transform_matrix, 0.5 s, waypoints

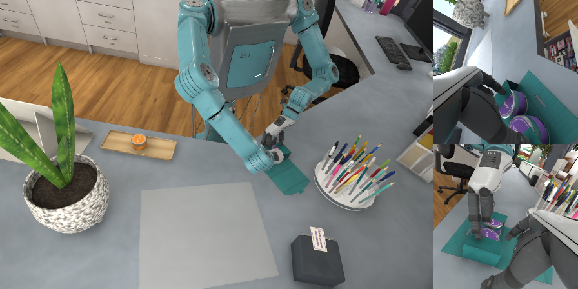R 476 -108 59, -35 15 -92, 15 98 11, 53, tips 16 0 124, 15 93 126, 6 44 74. L 421 -29 53, 26 2 -96, -5 100 0, 56, tips 15 1 124, 15 -95 125, 6 -44 74. Base. Camera 851 -627 773, -54 40 -74, 48 87 12
right matrix: -0.923 0.149 -0.354 0.476 0.100 0.983 0.153 -0.108 0.371 0.106 -0.923 0.059; gripper: 0.053; thumb: 0.016 0.000 0.124; index: 0.015 0.093 0.126; middle: 0.006 0.044 0.074
left matrix: -0.963 -0.050 0.264 0.421 -0.047 0.999 0.017 -0.029 -0.265 0.004 -0.964 0.053; gripper: 0.056; thumb: 0.015 0.001 0.124; index: 0.015 -0.095 0.125; middle: 0.006 -0.044 0.074
base: 0.000 0.000 0.000

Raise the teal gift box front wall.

right matrix: -0.845 0.529 -0.079 0.454 0.467 0.801 0.375 -0.141 0.262 0.280 -0.924 0.061; gripper: 0.055; thumb: 0.016 -0.001 0.124; index: 0.015 0.094 0.125; middle: 0.006 0.043 0.074
left matrix: -0.965 -0.047 0.258 0.421 -0.044 0.999 0.015 -0.027 -0.259 0.003 -0.966 0.042; gripper: 0.041; thumb: 0.018 -0.007 0.125; index: 0.016 -0.092 0.126
